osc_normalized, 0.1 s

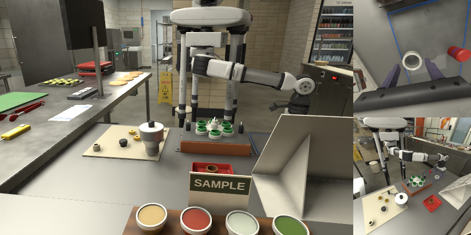R 600 468 40, 0 0 -100, -96 -28 0, 65. Base. Camera 1449 338 418, -87 -35 -36, -38 93 1

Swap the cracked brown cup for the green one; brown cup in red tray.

[0.000, -0.001, -0.040, 0.000, 0.000, 0.000, -0.17, 0.000, 0.000, 0.000]
